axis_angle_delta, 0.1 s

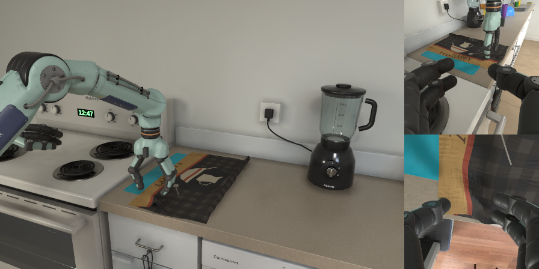R 690 -352 60, 0 0 -100, 11 -99 0, 65, tips 0 -44 177, 15 43 178, -15 43 178. L 599 -31 201, 51 -82 -27, -85 -52 0, 50, tips 0 37 176, 15 -36 178, -15 -35 178. Camera -138 -862 569, 88 35 -32, 38 -93 1

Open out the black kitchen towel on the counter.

right position: -1.5 0.6 -1.1; rotation: -0.29 0.10 -0.95 1.6; gripper: 6.5; thumb: 0.0 0.0 0.0; index: 0.0 0.0 0.0; middle: 0.0 -0.1 0.0
left position: 0.0 0.0 0.0; gripper: 5.0; thumb: 0.0 0.0 0.0; index: 0.0 0.0 0.0; middle: 0.0 0.0 0.0
